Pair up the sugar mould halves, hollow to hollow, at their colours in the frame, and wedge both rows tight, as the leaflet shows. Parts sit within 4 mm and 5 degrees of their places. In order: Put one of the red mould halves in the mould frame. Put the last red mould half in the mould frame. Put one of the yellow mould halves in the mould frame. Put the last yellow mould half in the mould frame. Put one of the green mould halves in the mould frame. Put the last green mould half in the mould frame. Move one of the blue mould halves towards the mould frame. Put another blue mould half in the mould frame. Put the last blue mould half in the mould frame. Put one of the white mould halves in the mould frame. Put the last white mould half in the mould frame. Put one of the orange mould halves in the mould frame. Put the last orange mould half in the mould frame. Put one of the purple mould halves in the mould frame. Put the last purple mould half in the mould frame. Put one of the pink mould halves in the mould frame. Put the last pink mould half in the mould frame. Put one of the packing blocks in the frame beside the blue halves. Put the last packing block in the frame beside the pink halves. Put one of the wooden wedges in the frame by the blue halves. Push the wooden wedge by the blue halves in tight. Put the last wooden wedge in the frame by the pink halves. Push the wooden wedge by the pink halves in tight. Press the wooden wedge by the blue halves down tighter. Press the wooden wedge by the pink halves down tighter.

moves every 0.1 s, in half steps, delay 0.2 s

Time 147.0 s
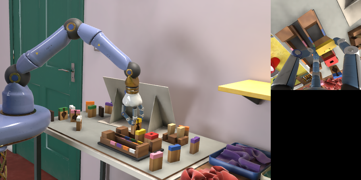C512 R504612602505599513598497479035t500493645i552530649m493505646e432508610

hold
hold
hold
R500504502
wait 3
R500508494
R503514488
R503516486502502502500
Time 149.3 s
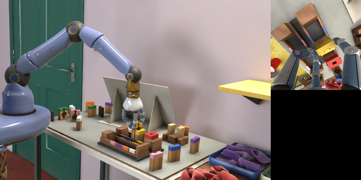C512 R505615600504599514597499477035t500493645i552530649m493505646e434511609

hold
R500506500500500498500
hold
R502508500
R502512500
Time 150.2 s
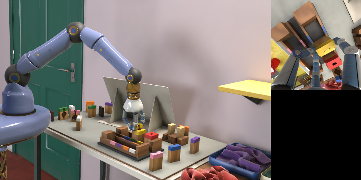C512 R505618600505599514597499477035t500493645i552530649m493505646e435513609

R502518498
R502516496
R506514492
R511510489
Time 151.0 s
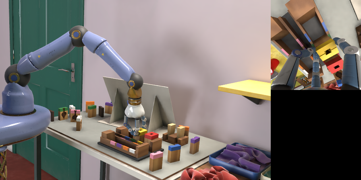C512 R508623597505599514597499477034t500493645i552530649m493505646e439517607

R515502487
R511502489
R508504492
R508504494
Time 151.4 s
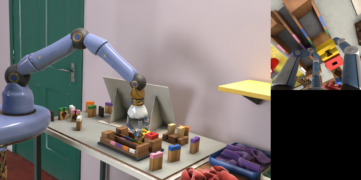C512 R511623594505599514597499477034t500493645i552530649m493505646e440519605

R506504494
R506504494
R504506496500500498500t500499502m500500501
hold
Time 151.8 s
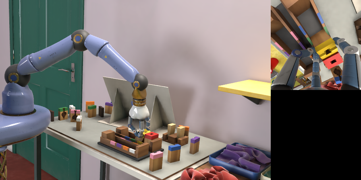C512 R512623594505599514597499477034t500493645i553529649m493504646e441521604

R502506498
hold
Rt500503499m503499499
Rt500505498m503499498
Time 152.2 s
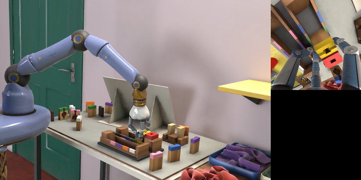C512 R513623593505599514597498477036t500490648i552528649m492504647e441521604

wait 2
R498504502
R494504506
R491504510
R489502509
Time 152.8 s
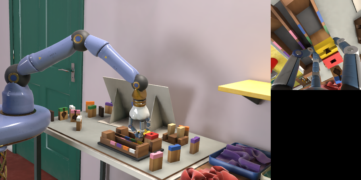C512 R512623593505599514597498477035t500492648i552529649m493504647e441520604

R489502509
R489504509
R489504511
R491506512
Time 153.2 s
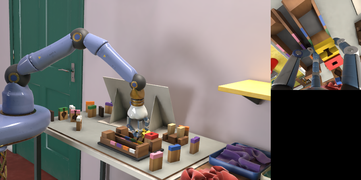C512 R510623595506599514597498477035t500492648i552530649m493504646e440518606

R493506510
R494506506
R496506504
hold
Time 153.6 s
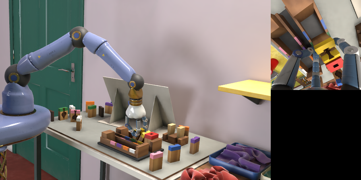C512 R508623597506599514597498477035t500492647i552530649m493504646e439517606

hold
hold
Rt500495500i506503500m496502500
Ri507504499
Rt500495499i509505498
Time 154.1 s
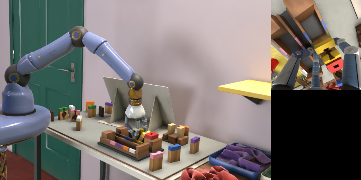C512 R508623597505599514597498477036t500491647i553530649m493505646e438517607

Rt500497500i506504499
Rt500500499i505503499
Rt500501500
Rt500502500i501501499m501500500
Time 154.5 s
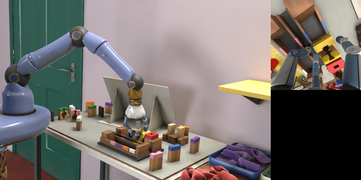C512 R508623597505599514597498477049t500486647i562535648m489506646e439517607

hold
hold
hold
R498502498
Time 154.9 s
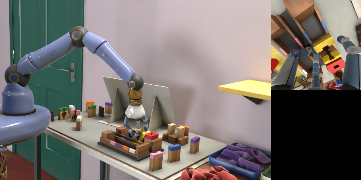C512 R508623597505599514597498477048t500488647i562536647m490506646e439517607

R496502498500500502500
R492506502494498504500
R492508508488498503500
R491508512484498503500
R489506509486498503500
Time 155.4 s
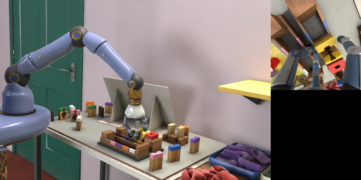C512 R507624598504599510598499478048t500488647i562536647m490506646e438516609

R496506506490498501500
R502508504
R504508504
hold
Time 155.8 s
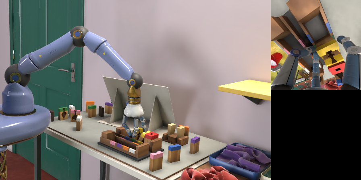C512 R506625599502600503598498479048t500488647i563536647m490506646e438517614

hold
hold
Rt500504500i488493501m503498500
Ri484490502
Ri485491501
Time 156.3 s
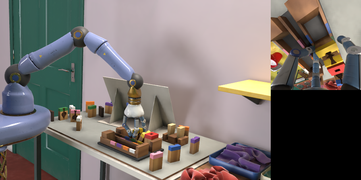C512 R506625599502600503598498479045t500489647i560535647m491506646e438517614

Ri486492500
Ri482490500m503499500
Rt500503498i480488499m504499499
Rm506499498
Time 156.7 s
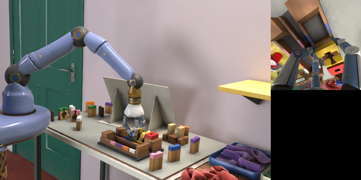C512 R506625599502600503598498479036t500491647i551530648m491504647e438517614

Rt500505497m507500498
Rt500507496m508501497
Rt500508496m509502496
hold
hold
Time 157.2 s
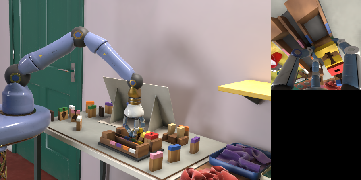C512 R506625599502600503598498479034t500491646i550529648m492503647e438517614

R498500502498498498500
R498496502496498494500
R500496500494498494500
R504498496496500494500
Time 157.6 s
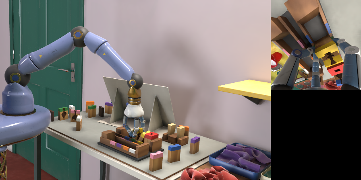C512 R506624599504600502598497480034t500492646i551529648m493504647e437516615

R506500494
R506502492
R504504494498500500500
hold
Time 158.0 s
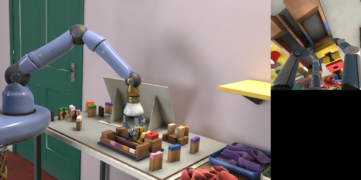C512 R507623598507600500598493480034t500492646i551530648m493504647e437515615

hold
R500504500500500498500
R502506502498500496500
R502506500498498496500
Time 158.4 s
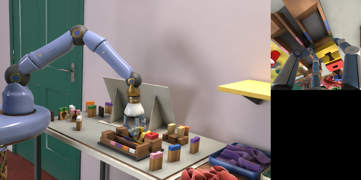C512 R507623598508600499598492480034t500492646i551530648m493504647e437515615

R504504496498498496500
R506504494
R508504494
hold
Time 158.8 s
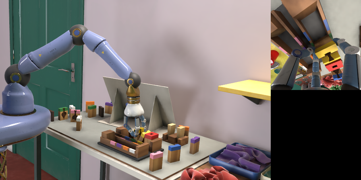C512 R508624598510599498598490481034t500492646i551529648m493504647e437515615

R502502498t500500501m501500500
hold
Rt500501501
Rt500504499m504503499
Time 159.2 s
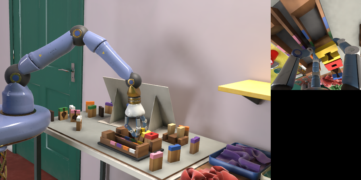C512 R509624597510599498598490481035t500490647i550529648m491503647e437515615

R506504498498502502500t500508497m507505498
R510502495498504506500t500510494m509506497
R512504493
R513504491500500502500
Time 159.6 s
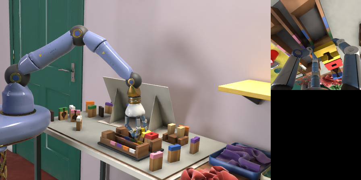C512 R510624596508600497598491480035t500491648i550529648m492504647e438517615

R511504491
R510504493502500500500
R506504494
Rt500500501m501498500
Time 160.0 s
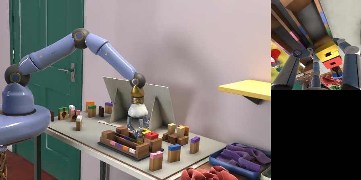C512 R512624595507600497598493480035t500492646i551529648m492505647e440519614

R502502500500500500500t500499501m502497499
Rm503496499
R500504500t500504499m506499498
Rt500508497m508502498
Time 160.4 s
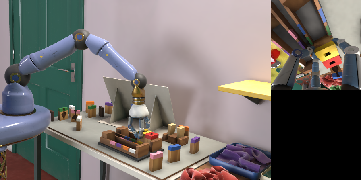C512 R512624594506600497598493480036t500489648i549529648m491502647e440520613

Rt500511494m510506496
R502504498500498500500
R504506496500496500500
R506508494502496502500t500501500m502500500
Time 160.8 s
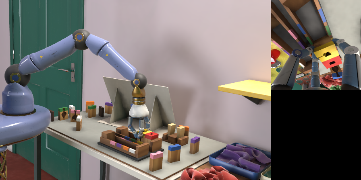C512 R512624594506600497598493480035t500492647i550530648m492504647e440520613

R506510494
R506510494502500502500m503500500
R504510496502500502500t500505498m505502499
R502510496502500502500t500508496m506505498
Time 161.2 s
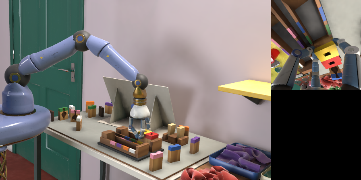C512 R513625593505600498598495482035t500489648i550528648m491502647e442522612

Rt500511495m507507498
hold
hold
R502508498
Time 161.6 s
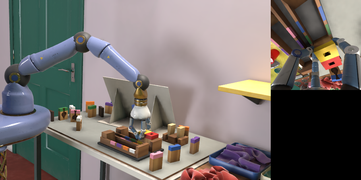C512 R513625593504600500598496482034t500491647i551528648m492503647e442522611

Rt500493500i510506500m494503500
Rt500489500i512507499m491505500
Rt500487500i514508498
Rt500495500i508505499
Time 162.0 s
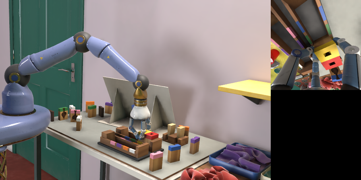C512 R514625593504600500598496482046t500486647i557532648m489505646e442523611

Rt500504500i501501500m502499500
Rt500508500i497499500m505498500
hold
hold
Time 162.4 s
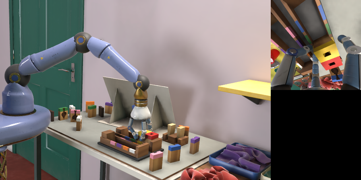C512 R514625593504600499598496482051t500486647i562535647m487506647e442523611

hold
Rt500501500
Rm501500500
Rm502500500
Rm503501500
R500500500t500501499m504501500
R498494498
R496486498
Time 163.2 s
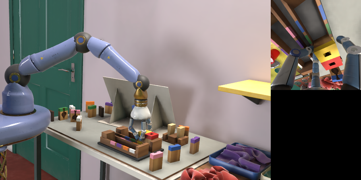C512 R514625593504600499598496482047t500488647i561535647m490506647e442523611

R496480498m502500499
R498472500m499499499
R502464502m498499500
R498452508
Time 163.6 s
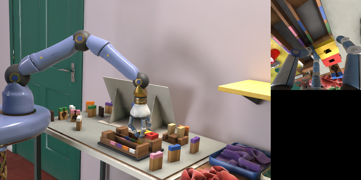C512 R513621592504600499598496482045t500489646i561535647m492506647e440520611

R485444515
R464452532
R445476553
R434494566502500502500
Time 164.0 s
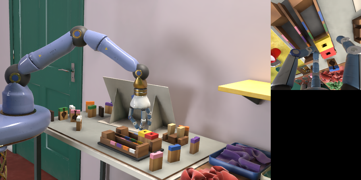C512 R511610595505600499598495482046t500489646i561535647m491505647e434512613

R430498572
R432498572
R434500574502502502500
R436504577
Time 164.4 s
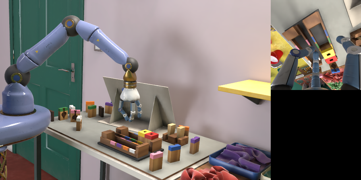C512 R497607609504600500598496482046t500489646i561535647m491505647e423502620

R436508579
R434508578
R432506574502500500500
R430504570
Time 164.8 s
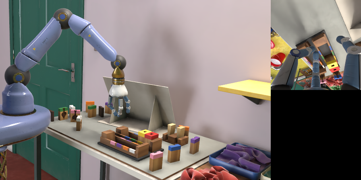C512 R483608625504600501598496481046t500489646i561535647m491505647e413496626

R430504570502500502500
R430504572
R432504574502500502500
R432504574
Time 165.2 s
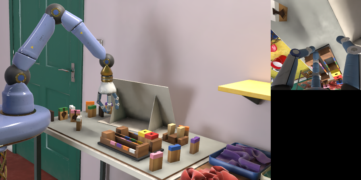C512 R467608641504600502598496481046t500489646i561535647m491505647e403491629

R432502572502502500500
R432504574
R436506579504500502500
R445508587
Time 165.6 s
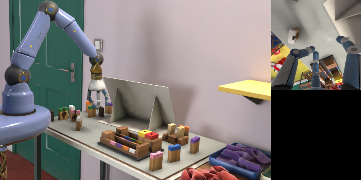C512 R452608657505600503598496480046t500489646i561535647m491505647e394489632

R455508590502498500500
R467508592502498498500e482514543
R475508595
R483508595504498498500
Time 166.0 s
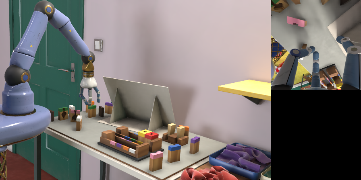C512 R440609678505600504598496481046t500489646i561535647m491505647e390490640

R487512593
R493518584
R496526570
R499530550504498498500
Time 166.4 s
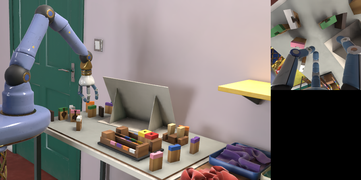C512 R437610696505600505598496482046t500489646i561535647m491505647e389496651

R500530532
R501522518
hold
hold
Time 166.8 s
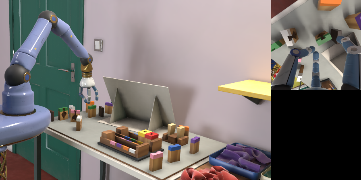C512 R437616706506600506598495482046t500489646i561535647m491505647e390501657

R500504498
hold
hold
R500514500
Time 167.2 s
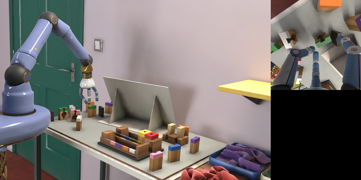C512 R437616706506600507598495482046t500489646i561535647m491505647e390501657

R500524500
R500530502
R498528502
R498524502
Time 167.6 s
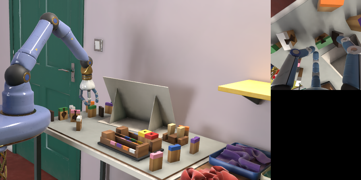C512 R437620706506600507598495483046t500489646i561535647m491505647e391503658

R500520502
R502516500
R502514500
R502510500500500502500
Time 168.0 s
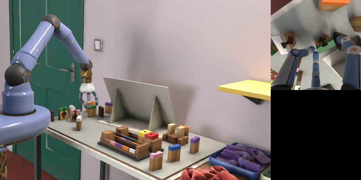C512 R437623707506600507598495482046t500489646i561535647m491505647e392505660

hold
R500504500500500500500
hold
R500502500t500503500i496498500m503499500
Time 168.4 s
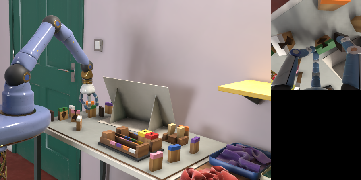C512 R437624707505600507598496482046t500489646i561535647m491505647e393505660

Ri490495502
Ri490495502m502499500
Ri490495501
Ri491495501
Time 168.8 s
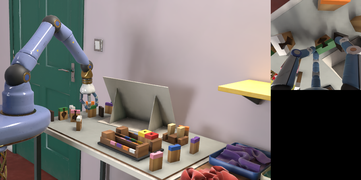C512 R437624707505600507598496482037t500491646i554531649m492505647e393505660

Rt500501501i491495501m502499499
Rt500502501i491494501m503499499
Rt500504500m504499498
Rm505500498
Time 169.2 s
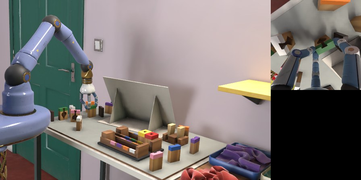C512 R437624707505600507598496482036t500491648i552530649m492504647e393505660

Rt500505497m506500497
hold
hold
hold
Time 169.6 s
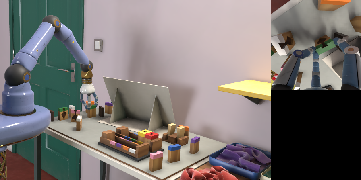C512 R437624707505600507598496482035t500493647i552530649m493504646e393505660

R500492500
R500478500
R500464500
R500452500
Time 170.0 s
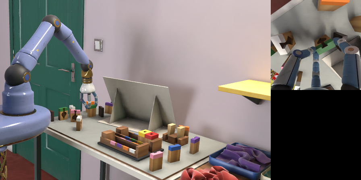C512 R437622707505600507598496482035t500493647i552530649m493504646e392504659

R500436498
R498424492
R494424468
R489438441
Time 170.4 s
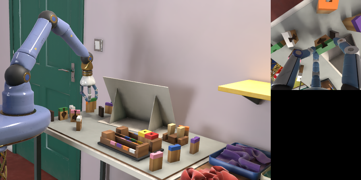C512 R437606705506600507598496482035t500493647i552530649m493504646e389498653

R492466421498502500500
R501492410
R519502405
R537502406
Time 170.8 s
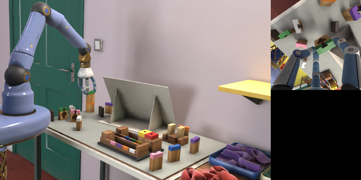C512 R436599688506600507598495482035t500493647i552530649m493504646e385489640

R553502413498502500500
R561506419
R564506421
R569506420
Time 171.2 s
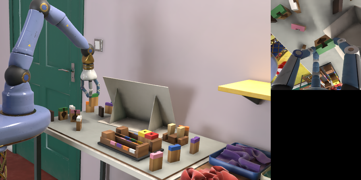C512 R446599672506600506598495481035t500493647i552530649m493504646e388487632

R569504420500502498500
R567502418
R565502415
R567504416498502500500
